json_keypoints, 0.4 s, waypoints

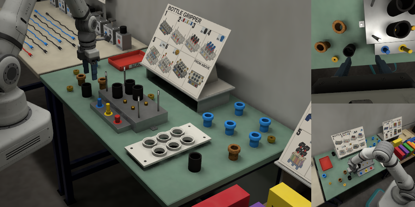R 548 108 951, 0 0 -100, -33 -94 0, 66. Base. Camera -579 -1070 1731, 70 52 -50, 60 -80 1
{"arm": {"points": [547.9, 108.3, 1071.4, 562.7, 148.4, 951.3, 534.2, 67.6, 951.4]}, "base": [0.0, 0.0, 0.000]}

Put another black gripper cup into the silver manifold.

{"arm": {"points": [568.2, 160.2, 1015.6, 583.0, 200.9, 895.7, 554.6, 120.0, 895.4]}, "base": [-0.2, 0.0, 0.000]}
